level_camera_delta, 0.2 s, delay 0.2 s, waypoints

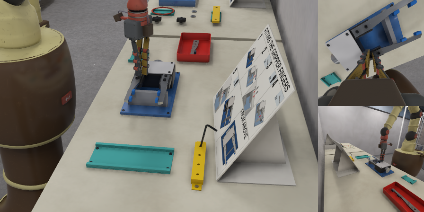R -70 602 1278, 0 100 0, -54 0 -84, 9. Base. Camera 691, -1 50 86, 100 1 0

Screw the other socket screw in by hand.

R497499498500574500498 B500499500
